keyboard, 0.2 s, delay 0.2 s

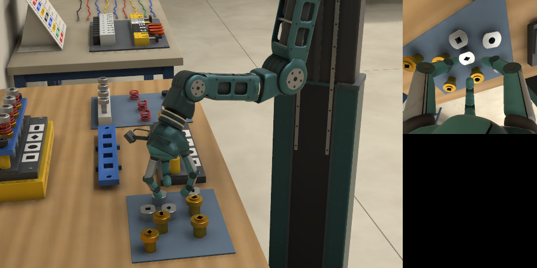R -82 710 1323, 1 100 1, 73 -1 68, 50, tips 0 -34 153, 29 17 153, -29 17 152. Base. Camera 1627, -1 40 92, 100 1 0

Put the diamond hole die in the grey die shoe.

> a1 f4 x1
